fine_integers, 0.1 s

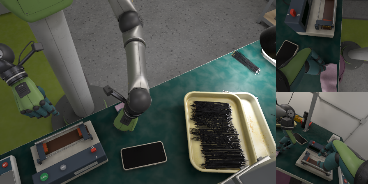R 398 -197 176, 30 18 -94, 94 -22 26, 9, tips 13 26 124, 21 55 126, 6 45 63, -10 43 56, -22 42 51. L 487 5 23, -48 39 -79, -24 80 54, 0, tips 14 -37 126, 17 -53 126, 6 -43 68, -10 -41 60, -21 -40 54. Camera 796 -202 783, -39 37 -85, 66 75 2
39785,-19672,17560,23515,19286,5509,885,1329,2609,12443,2144,5495,12599,614,4494,6283,-1020,4313,5591,-2206,4194,5065,48661,531,2261,5249,-25794,-7015,0,1374,-3683,12563,1663,-5338,12607,642,-4314,6846,-1026,-4126,6024,-2126,-3971,5433

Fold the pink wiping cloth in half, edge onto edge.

39797,-19648,17556,23514,19288,5511,926,1335,2670,12446,2147,5501,12600,614,4496,6275,-1070,4258,5567,-2167,4192,5057,48665,530,2265,5246,-25795,-7018,1282,1574,-2683,12363,1463,-6838,12407,641,-4333,7429,-1033,-4120,6251,-2043,-3886,5841
